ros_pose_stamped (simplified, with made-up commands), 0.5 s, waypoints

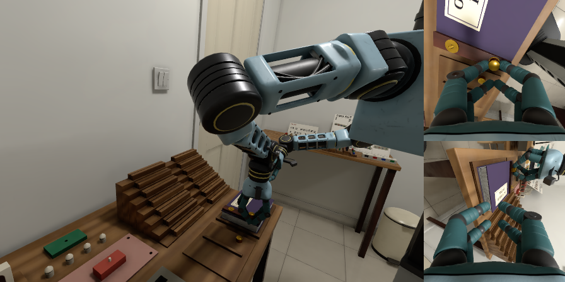R 407 32 90, -25 85 -47, -13 45 88, 12, tips 18 -14 131, 19 14 131, -19 14 131, -19 -14 131. L 255 253 61, 0 0 -100, -68 -73 0, 13, tips 19 14 131, 19 -15 131, -19 -7 128, -19 7 128. Base. Camera -101 684 454, 78 -56 -28, -56 -83 8
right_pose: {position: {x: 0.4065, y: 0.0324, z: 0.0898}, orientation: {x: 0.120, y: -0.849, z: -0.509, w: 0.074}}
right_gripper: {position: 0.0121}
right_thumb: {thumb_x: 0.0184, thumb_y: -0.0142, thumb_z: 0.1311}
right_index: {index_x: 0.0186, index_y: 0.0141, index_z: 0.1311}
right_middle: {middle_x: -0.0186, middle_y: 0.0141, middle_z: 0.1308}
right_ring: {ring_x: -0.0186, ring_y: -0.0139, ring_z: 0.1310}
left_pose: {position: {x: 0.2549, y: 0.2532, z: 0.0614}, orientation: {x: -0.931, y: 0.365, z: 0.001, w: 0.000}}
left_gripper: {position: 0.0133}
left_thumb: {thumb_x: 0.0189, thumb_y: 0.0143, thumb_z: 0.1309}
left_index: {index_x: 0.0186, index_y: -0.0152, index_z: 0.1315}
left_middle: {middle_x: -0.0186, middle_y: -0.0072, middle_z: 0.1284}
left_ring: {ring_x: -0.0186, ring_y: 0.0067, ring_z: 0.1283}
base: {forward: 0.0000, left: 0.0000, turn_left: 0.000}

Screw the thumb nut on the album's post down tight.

right_pose: {position: {x: 0.4065, y: 0.0323, z: 0.0896}, orientation: {x: 0.120, y: -0.849, z: -0.510, w: 0.074}}
right_gripper: {position: 0.0124}
right_thumb: {thumb_x: 0.0184, thumb_y: -0.0141, thumb_z: 0.1312}
right_index: {index_x: 0.0186, index_y: 0.0144, index_z: 0.1312}
right_middle: {middle_x: -0.0186, middle_y: 0.0145, middle_z: 0.1309}
right_ring: {ring_x: -0.0186, ring_y: -0.0143, ring_z: 0.1311}
left_pose: {position: {x: 0.2785, y: 0.2558, z: 0.0628}, orientation: {x: -0.475, y: 0.880, z: 0.001, w: -0.001}}
left_gripper: {position: 0.0000}
left_thumb: {thumb_x: 0.0189, thumb_y: 0.0088, thumb_z: 0.1289}
left_index: {index_x: 0.0186, index_y: -0.0056, index_z: 0.1279}
left_middle: {middle_x: -0.0186, middle_y: -0.0082, middle_z: 0.1284}
left_ring: {ring_x: -0.0186, ring_y: 0.0077, ring_z: 0.1283}
